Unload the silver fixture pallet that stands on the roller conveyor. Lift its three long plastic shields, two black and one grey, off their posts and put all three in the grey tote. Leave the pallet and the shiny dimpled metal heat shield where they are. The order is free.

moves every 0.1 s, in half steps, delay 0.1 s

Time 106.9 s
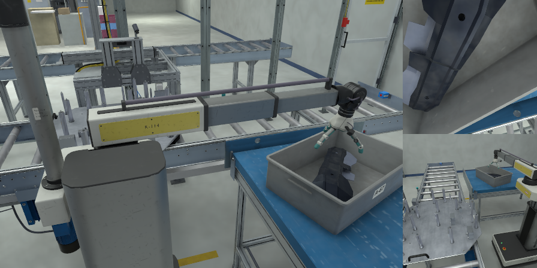C528 R643661531488599503415488552142t500391627i595555629m406554630e626600521

hold
hold
hold
hold
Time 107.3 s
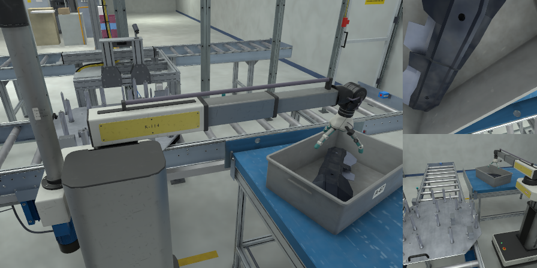C528 R643661531488599503415488552142t500391627i595555629m406554630e626600521

done
